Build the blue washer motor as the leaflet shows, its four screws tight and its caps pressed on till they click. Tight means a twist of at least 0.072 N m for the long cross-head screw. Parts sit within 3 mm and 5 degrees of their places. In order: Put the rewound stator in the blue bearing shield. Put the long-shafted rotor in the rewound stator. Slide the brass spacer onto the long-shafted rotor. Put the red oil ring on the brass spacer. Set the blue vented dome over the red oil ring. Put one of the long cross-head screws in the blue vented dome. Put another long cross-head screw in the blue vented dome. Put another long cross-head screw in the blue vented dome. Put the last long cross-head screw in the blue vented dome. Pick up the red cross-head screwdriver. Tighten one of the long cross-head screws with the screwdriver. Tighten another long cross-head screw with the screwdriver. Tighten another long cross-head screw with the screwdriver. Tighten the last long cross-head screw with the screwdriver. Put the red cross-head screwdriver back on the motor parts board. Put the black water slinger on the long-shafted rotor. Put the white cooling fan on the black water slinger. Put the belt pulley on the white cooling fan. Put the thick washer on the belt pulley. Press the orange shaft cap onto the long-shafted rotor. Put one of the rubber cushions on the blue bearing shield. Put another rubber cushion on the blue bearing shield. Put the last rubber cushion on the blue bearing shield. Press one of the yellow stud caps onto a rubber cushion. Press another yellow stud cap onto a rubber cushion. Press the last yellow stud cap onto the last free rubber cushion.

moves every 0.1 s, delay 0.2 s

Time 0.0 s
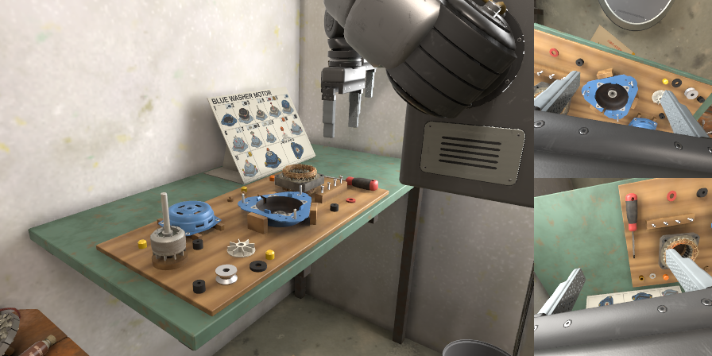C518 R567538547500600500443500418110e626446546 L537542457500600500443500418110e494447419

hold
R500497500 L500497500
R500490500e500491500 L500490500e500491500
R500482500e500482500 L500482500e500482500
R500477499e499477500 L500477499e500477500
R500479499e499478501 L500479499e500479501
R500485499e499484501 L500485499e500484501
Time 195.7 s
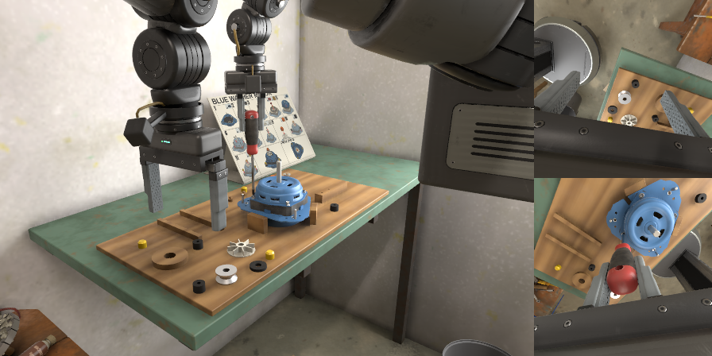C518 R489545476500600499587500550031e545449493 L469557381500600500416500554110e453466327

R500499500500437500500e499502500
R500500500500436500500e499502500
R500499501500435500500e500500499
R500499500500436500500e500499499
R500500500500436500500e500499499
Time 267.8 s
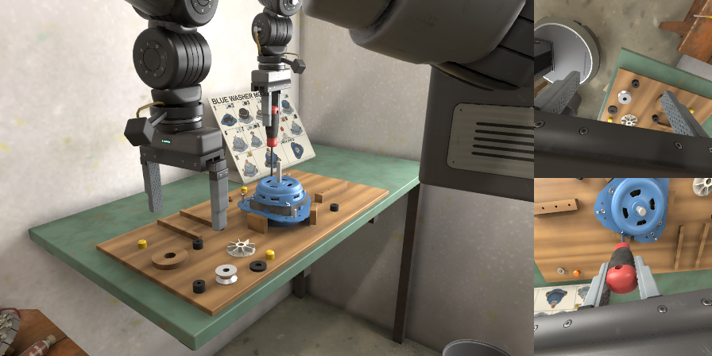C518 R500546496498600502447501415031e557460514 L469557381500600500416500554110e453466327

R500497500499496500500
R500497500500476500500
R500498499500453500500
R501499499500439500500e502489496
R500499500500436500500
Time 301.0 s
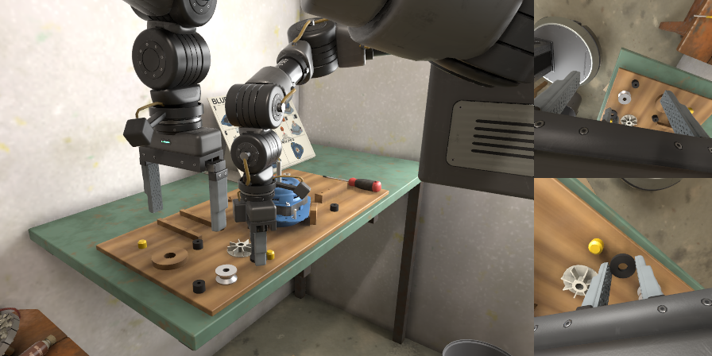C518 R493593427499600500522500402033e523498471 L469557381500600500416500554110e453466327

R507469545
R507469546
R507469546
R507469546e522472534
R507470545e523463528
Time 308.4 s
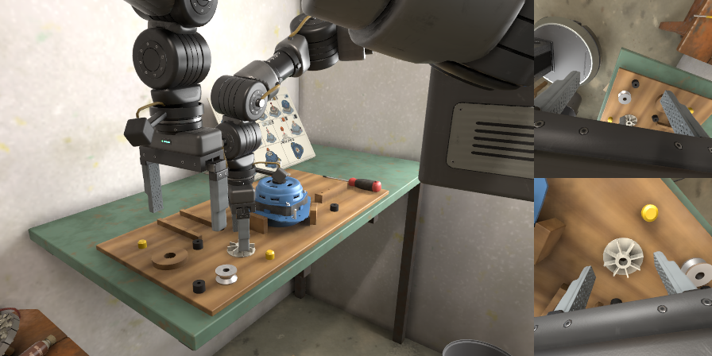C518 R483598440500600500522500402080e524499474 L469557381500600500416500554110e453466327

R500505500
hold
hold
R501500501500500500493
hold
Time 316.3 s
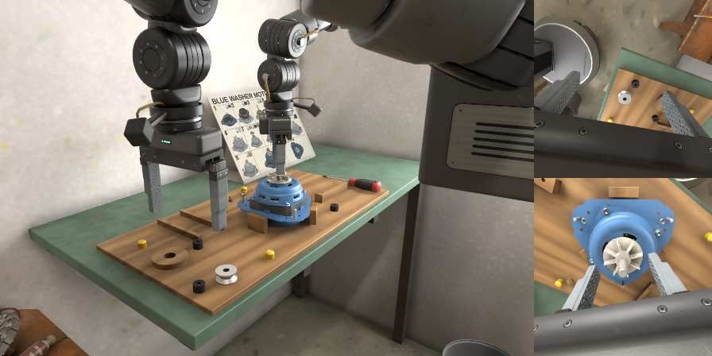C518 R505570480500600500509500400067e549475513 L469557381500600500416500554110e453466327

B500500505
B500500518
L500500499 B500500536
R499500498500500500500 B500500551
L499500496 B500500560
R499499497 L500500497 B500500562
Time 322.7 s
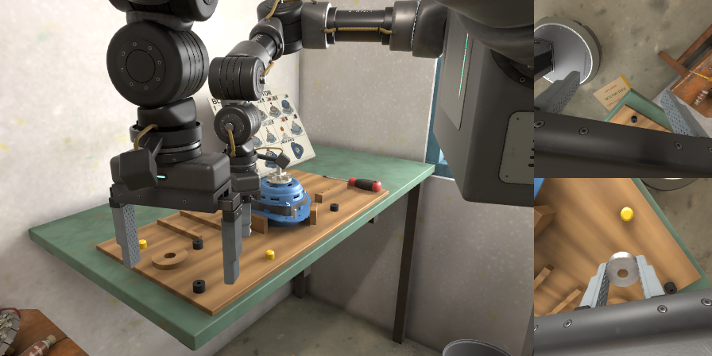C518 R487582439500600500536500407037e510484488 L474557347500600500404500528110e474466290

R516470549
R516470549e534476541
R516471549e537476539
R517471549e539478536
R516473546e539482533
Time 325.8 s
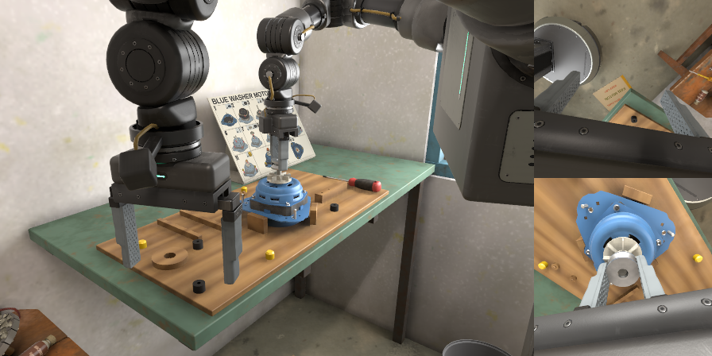C518 R505571480500600500536500407037e539476523 L474557347500600500404500528110e474466290

R501503500
hold
hold
R501501500500500500514
R501501500500500500510
hold
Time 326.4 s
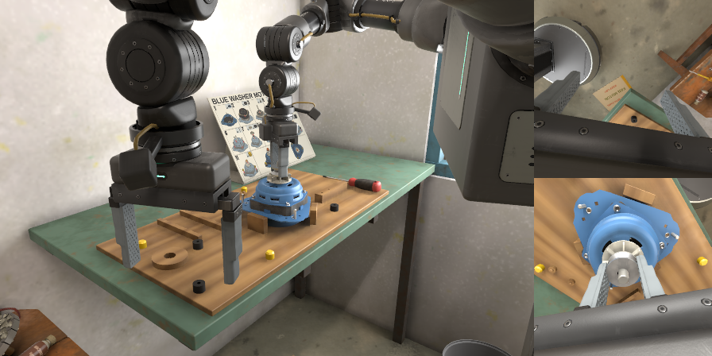C518 R505573480500600500536500407037e539477523 L474557346500600500404500528110e474466290

R500500500
R500494500
R500485500
R500477504
R501472513e514480505
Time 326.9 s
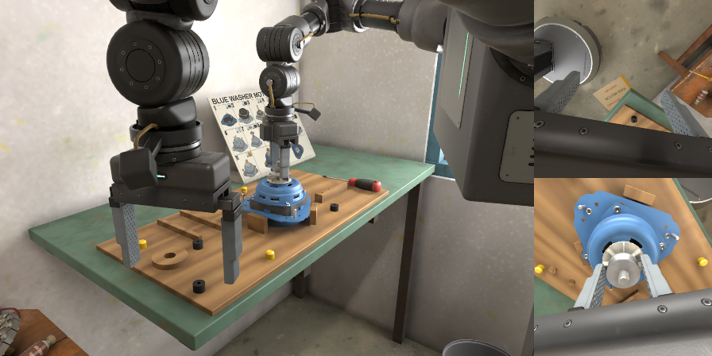C518 R505572480500600500536500407047e540476524 L474557347500600500404500528110e474466290

R503478527500500500495e522483510
R505492543
R506508553
R506518555
R506524554
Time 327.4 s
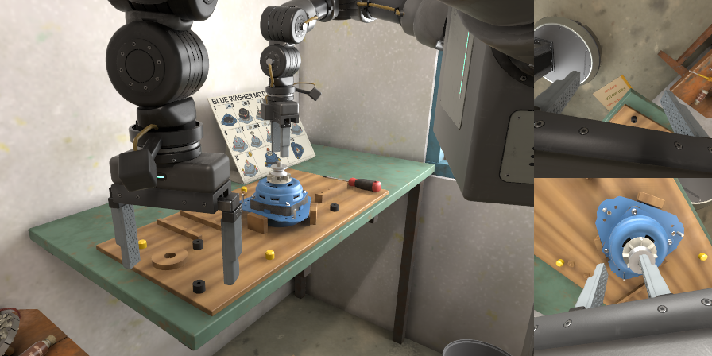C518 R507564496500600500536500407042e552472530 L474557346500600500404500528110e474466290

R505525553
R505524552e518515510
R505524552e514511507
R506525553e512513506
R506526554e511521506
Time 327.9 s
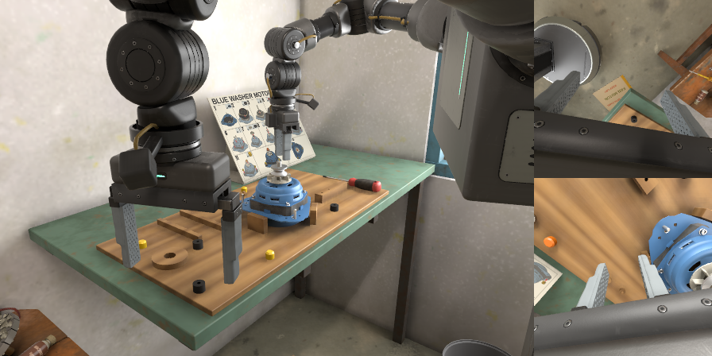C518 R509575520500600499536499407042e562480537 L474557346500600500404500528110e474466290

R505525554
R505525554
R504523551
R504522546e494521498
R503517537
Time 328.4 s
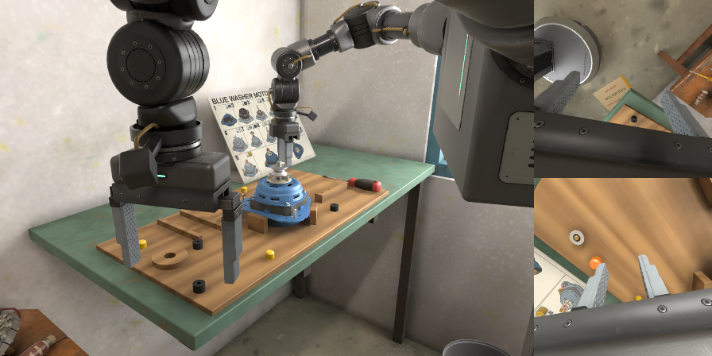C518 R512589550500600499536499407042e564489538 L474557347500600500404500528110e474466290

R502512525
R500507514
hold
R500500501
hold
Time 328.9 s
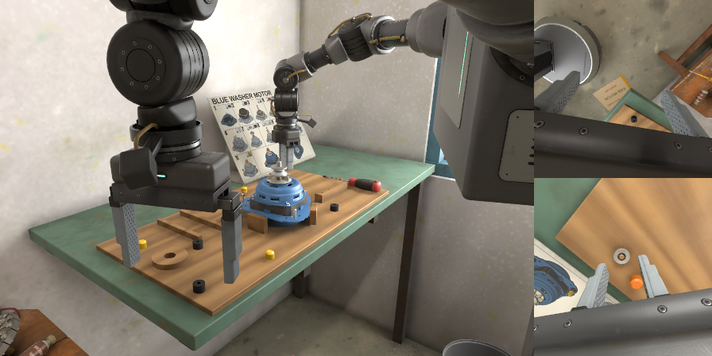C518 R513595562500600500536500407042e562495537 L474557347500600500404500528110e474466290

hold
R500505500
R501511500
R501515499
R501515499
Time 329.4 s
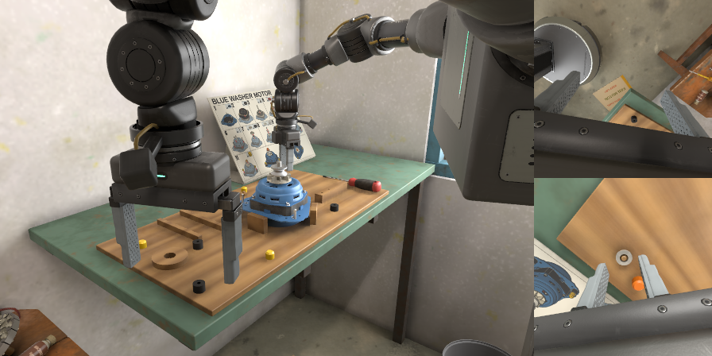C518 R513596562500600500536500407042e561496537 L474557347500600500404500528110e474466290

R500510500
hold
hold
R500499500500500500496
hold
hold
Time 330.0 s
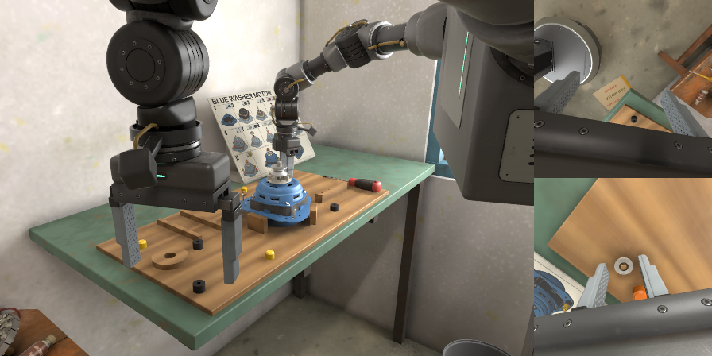C518 R513601562500600500536500407042e560499537 L474557347500600500404500528110e474466290

R500500500500500500496
hold
R501500500500500500496
hold
R500500500500500500496
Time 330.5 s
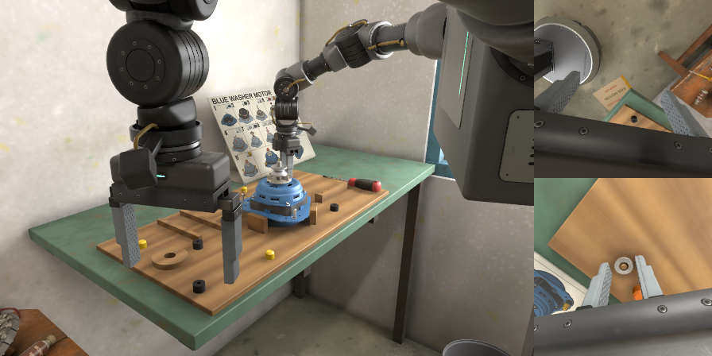C518 R513601562500600500536500407030e560499537 L474557347500600500404500528110e474466290

hold
R500499499500500500496
hold
R500499500500500500496
R500500500
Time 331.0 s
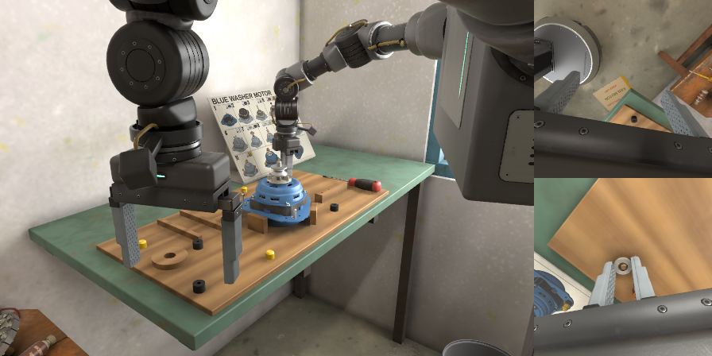C518 R513601562500600500536500407023e561499537 L474557347500600500404500528110e474466290

hold
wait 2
R500497500
R500494500
R500490500
R500487498
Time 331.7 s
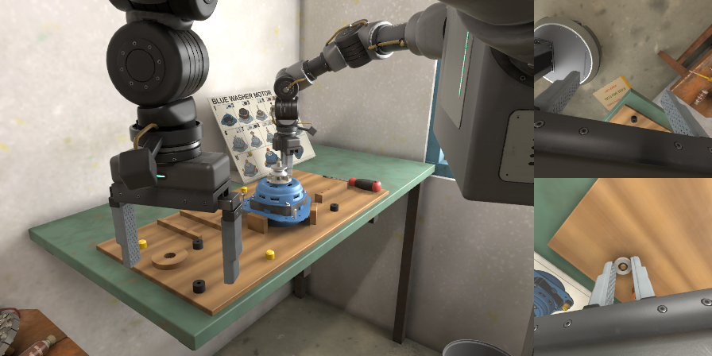C518 R513599562500600500536500407022e561498537 L474557347500600500404500528110e474466290

R499480488
R497473475
R495473461
R493476452e505483501
R492477448
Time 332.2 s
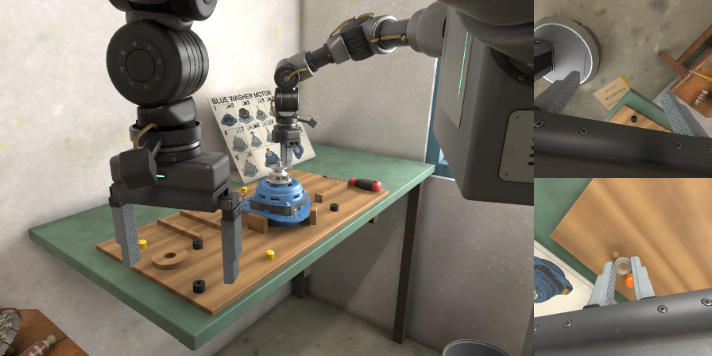C518 R513590556499600500536500407022e565492539 L474557347500600500404500528110e474466290

R492478447
R492478447
R493478447
R493478447
R492478447e479481490
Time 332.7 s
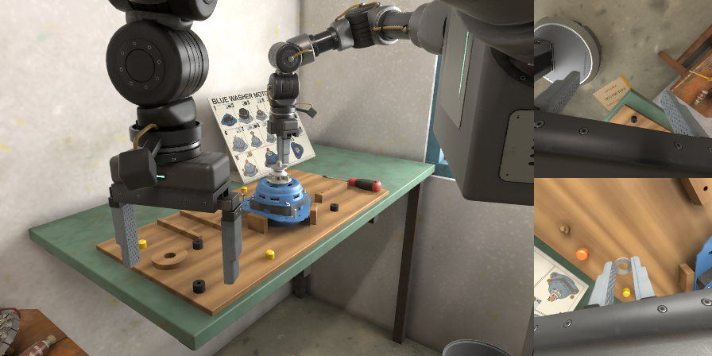C518 R508578527499600500536501407022e564486538 L474557347500600500404500528110e474466290

R492478447e474476486
R492478446e473476484
R493478446e472478482
R492478447e470475478
R492480447e469478476
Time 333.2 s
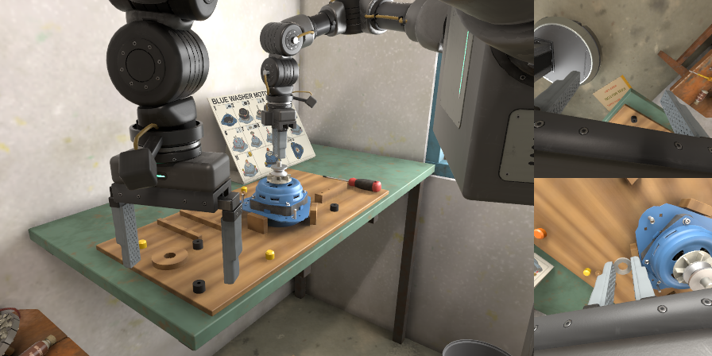C518 R505568503499600500536501407022e552475531 L474557346500600500404500528110e474466290

R493484449e469484475
R495491463
R498499481
R499503494
R500503500
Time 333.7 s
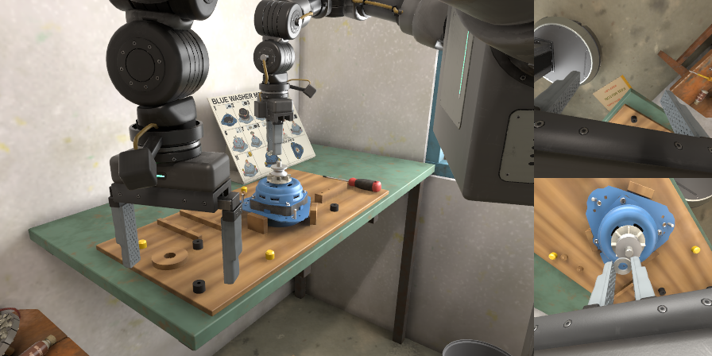C518 R502560480500600500536500407022e540468522 L474557346500600500404500528110e474466290

R500502501
hold
hold
hold
hold
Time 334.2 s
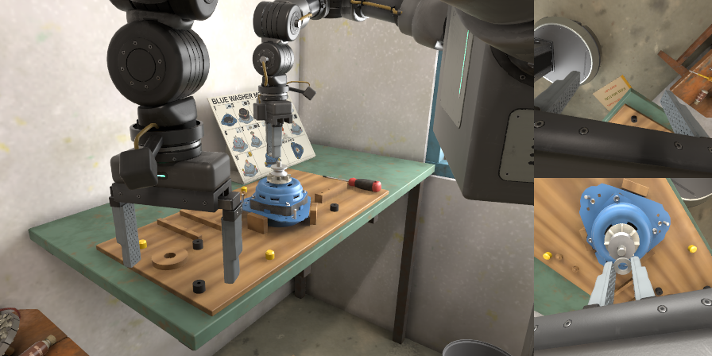C518 R502561479500600500536500407022e539469522 L474557347500600500404500528110e474466290

R503502501
R505504501
R508507502
R508508502
R505508502
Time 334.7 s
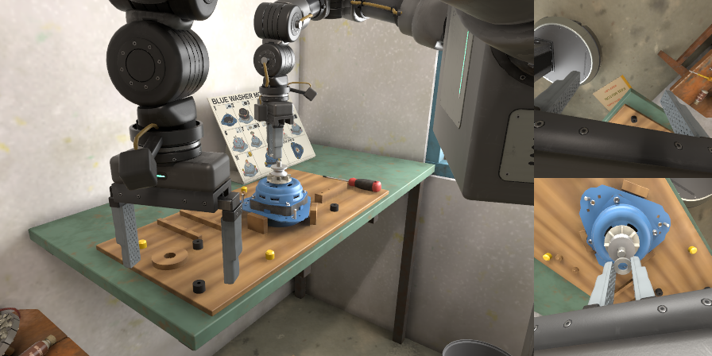C518 R503562480500600500536500407022e540470523 L474557347500600500404500528110e474466290

R502508501
R500508500
R500507499
R500506500500500500506
R500505500
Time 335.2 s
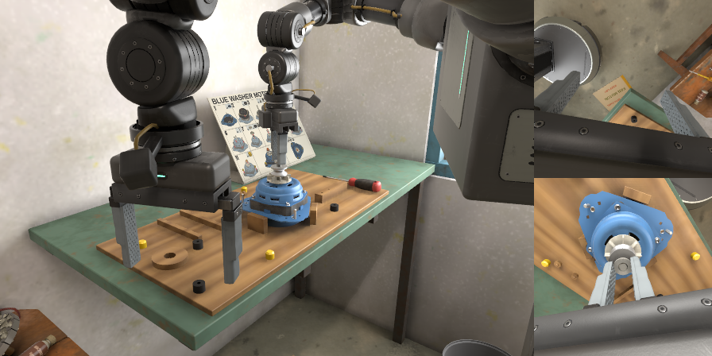C518 R505567480500600500536500407022e540473523 L474557347500600500404500528110e474466290

R500504500
R500503500
hold
hold
hold
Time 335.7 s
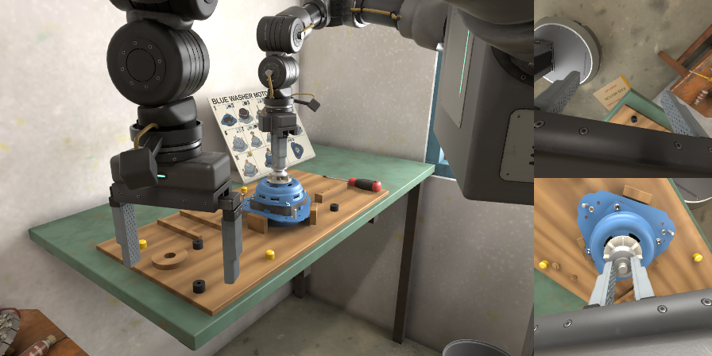C518 R505568480500600500536500407022e540474523 L474557346500600500404500528110e474466290

hold
hold
R500502500500500500514
R500502500500500500509
hold
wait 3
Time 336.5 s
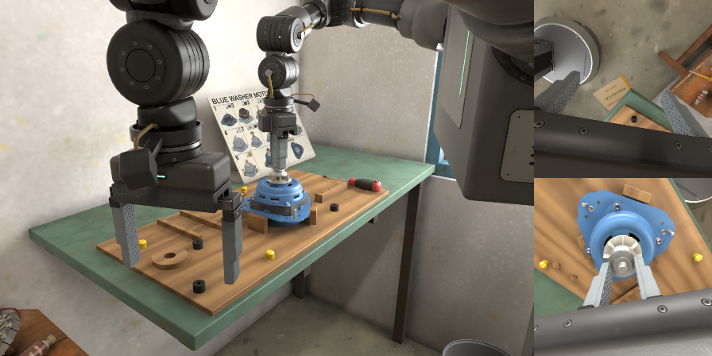C518 R505568480500600500536500407031e540474523 L474557346500600500404500528110e474466290

R501497501
R501486502
R500481513500500500509
R499485531
R499498546e526501517
R498511553e525507517
R498520553e520513514
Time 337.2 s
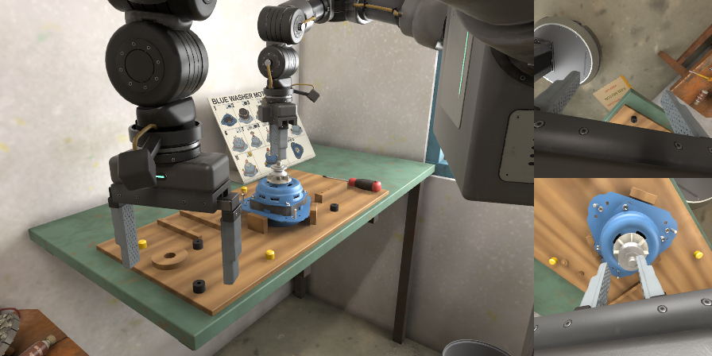C518 R504562488500600500536500407040e547472528 L474557346500600500404500528110e474466290

R498524552e517515512
R498525551
R499526551
R499526551
R498527551
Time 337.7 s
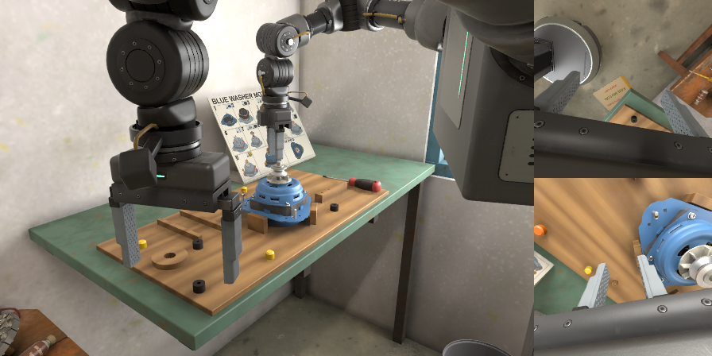C518 R503574517500600499536499407040e556479534 L474557346500600500404500528110e474466290

R497527552
R498526551
R498524549
R498522544e492522498
R498518535e492523497
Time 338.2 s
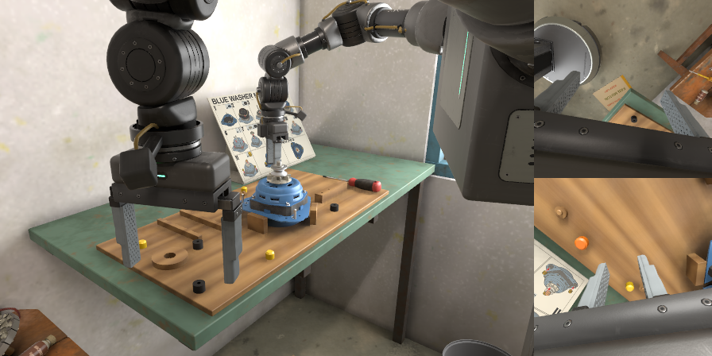C518 R502587543500600499536499407040e555488535 L474557347500600500404500528110e474466290

R499513524
R499507513
hold
hold
hold
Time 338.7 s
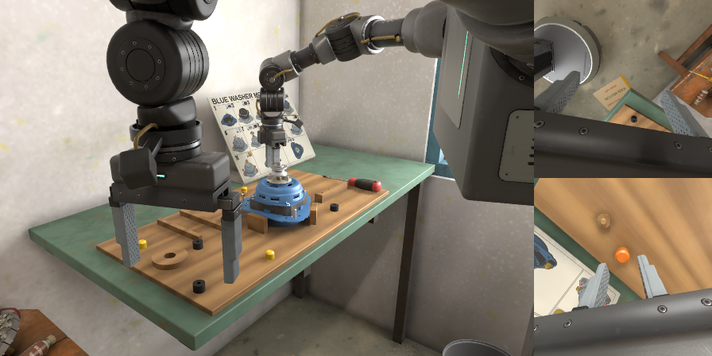C518 R502593555500600500536500407040e553495533 L474557347500600500404500528110e474466290

hold
R500508500
R501516499
R501520499
R500518499
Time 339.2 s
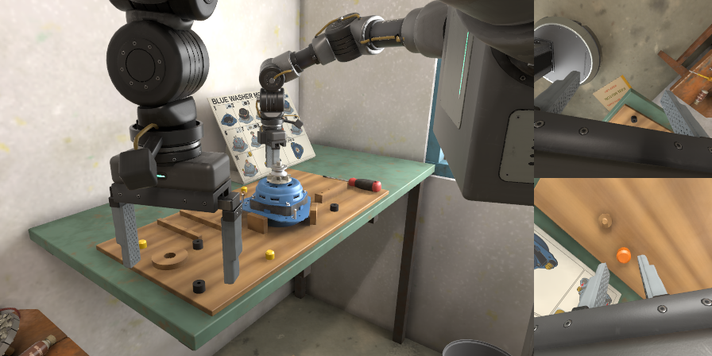C518 R502595554500600500536500407040e552497533 L474557347500600500404500528110e474466290

R500511500
hold
hold
R500499500500500500460
R500500500
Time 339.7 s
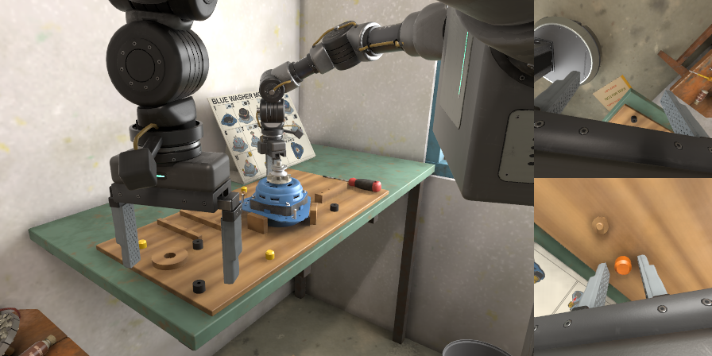C518 R502601554500600500536500407040e551500532 L474557347500600500404500528110e474466290

hold
hold
hold
hold
hold
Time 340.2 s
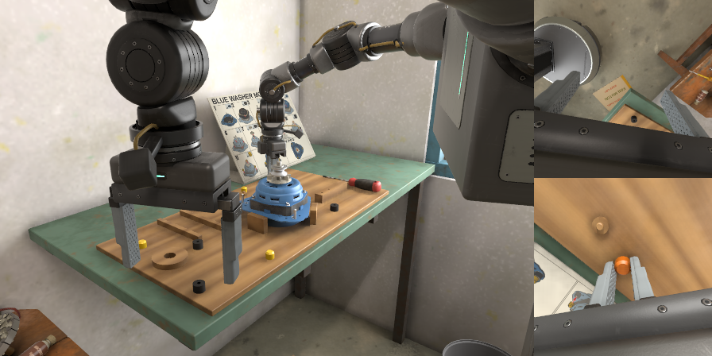C518 R502601554500600500536500407021e551500532 L474557347500600500404500528110e474466290

hold
R500488492
R500477482
R500470468
R501472458
R500473452e507481503 Le500500499
R500474451
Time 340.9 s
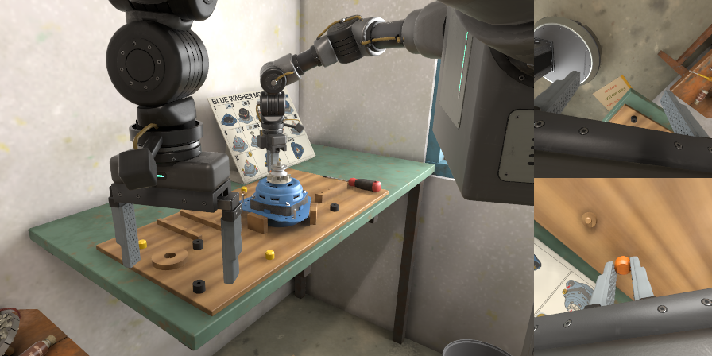C518 R502591543499600500536501407021e556493535 L474557347500600500404500528110e474466290

R499473450
R499473450
R500473450
R500474451e487480492
R499473450e482474488
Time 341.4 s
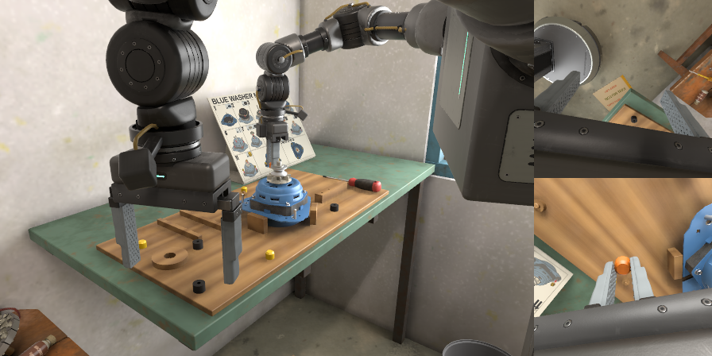C518 R502579521499600501536501407021e556486535 L474557347500600500404500528110e474466290

R500474450e480476486
R500474450e480473484
R500474451e478471480
R500475450e477476479
R500479452e477479478
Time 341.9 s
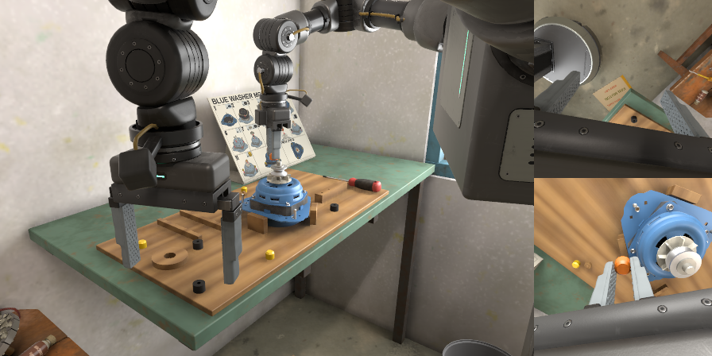C518 R502564493499600500536501407021e547472528 L474557347500600500404500528110e474466290

R500489467e483482482
R500498484e491490490
R500503496e497498497
R500503500
hold
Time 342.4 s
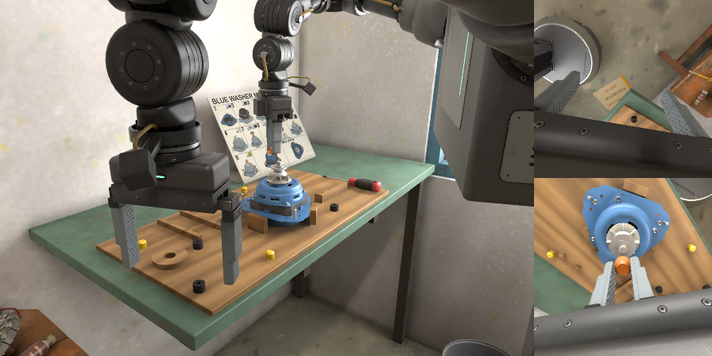C518 R502559479500600500536500407021e540465521 L474557346500600500404500528110e474466290

hold
hold
R503503501
R506506502
R508508503
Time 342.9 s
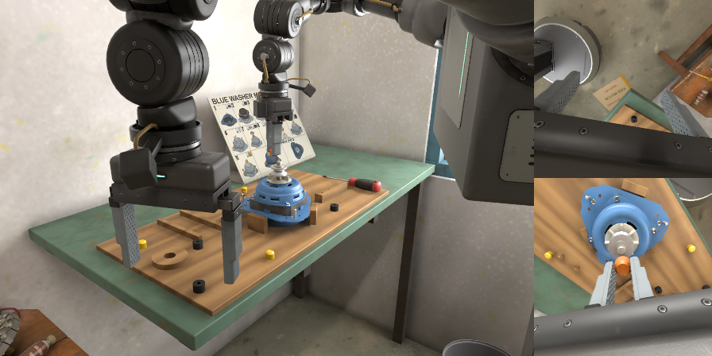C518 R502560479500600500536500407021e540466521 L474557346500600500404500528110e474466290

R507509502
R504509501
R501508500
R500505500
R500503500
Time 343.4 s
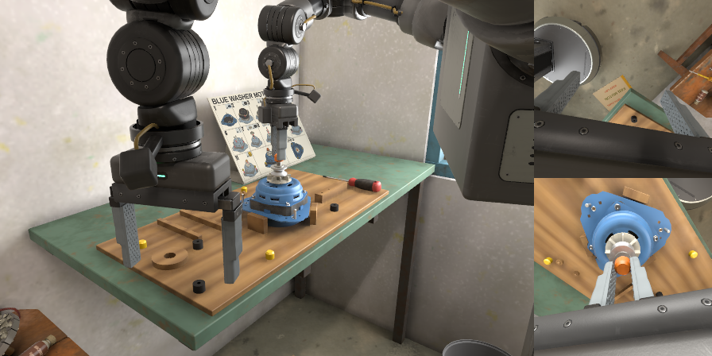C518 R505564480500600500536500407021e540469522 L474557347500600500404500528110e474466290

hold
hold
hold
R500503500
R500506500
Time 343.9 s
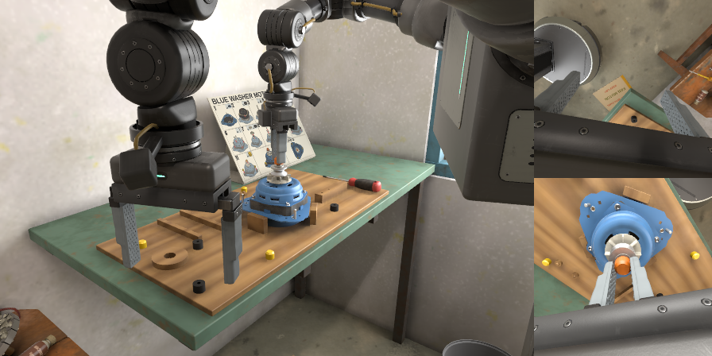C518 R505565480500600500536500407021e540469522 L474557346500600500404500528110e474466290

R500506500
R500506500
R500506500
hold
hold
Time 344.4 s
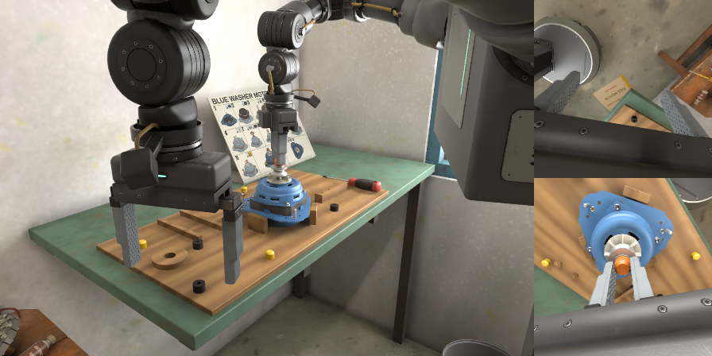C518 R505566480500600500536500407021e540470522 L474557346500600500404500528110e474466290

R500504500
R500501500
R500500500
R500499500
hold
hold
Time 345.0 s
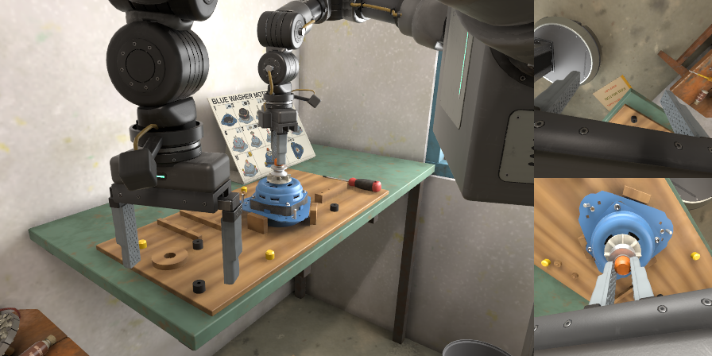C518 R505566480500600500536500407021e540470522 L474557347500600500404500528110e474466290

R500499500500500500514
R500499500500500500508
hold
R500499500
R503494501
R508485503
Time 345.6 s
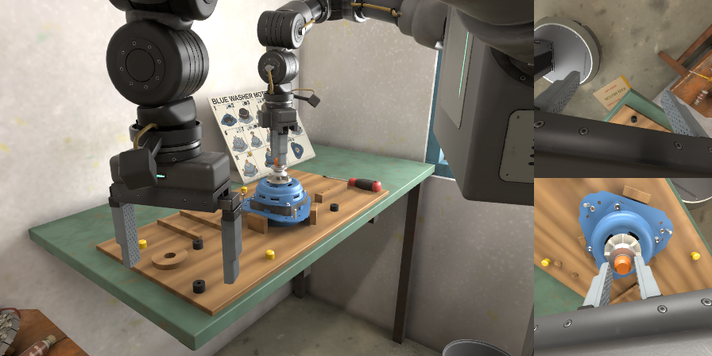C518 R505565480500600500536500407029e540470522 L474557346500600500404500528110e474466290

R519490506500500500511
R532508511e521504515
R541527514
R542537515
R540542514
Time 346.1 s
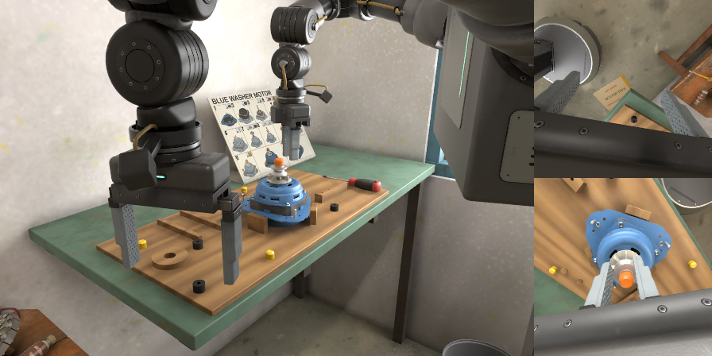C518 R516567484500600500536500407040e548471528 L474557346500600500404500528110e474466290

R539542514
R538541512
R536537511e529536515
R529530510
R519520507
